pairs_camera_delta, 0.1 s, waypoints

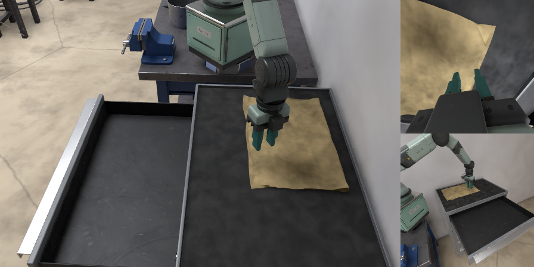R 169 23 972, 0 73 68, -91 28 -30, 32. Camera 850, 0 -73 -68

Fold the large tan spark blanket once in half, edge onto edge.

position x=+0 y=-12 z=+13 rotation rx=+0.5 ry=+4.3 rz=+3.7
